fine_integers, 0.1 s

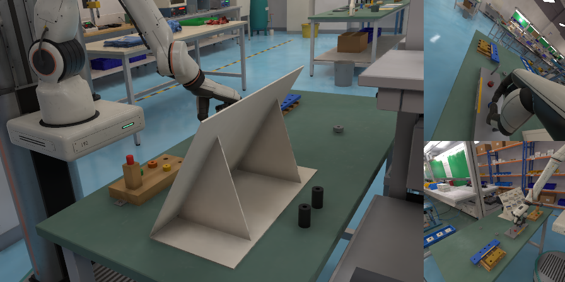R 412 268 34, 2 5 -100, 33 94 5, 0, tips 25 53 155, 27 77 157, 9 64 88, -15 61 79, -31 59 72. Base. Camera 1080 -645 465, -57 73 -37, 81 59 -7
41183,26780,3393,5292,30843,797,0,2549,5277,15456,2673,7718,15733,905,6396,8849,-1464,6112,7943,-3112,5930,7209,0,0,0

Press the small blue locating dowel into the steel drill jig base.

41200,26765,3569,5297,30856,810,39,2549,5177,15356,2673,7918,15633,906,6357,8873,-1459,6089,7943,-3026,5888,7256,-2,-15,0
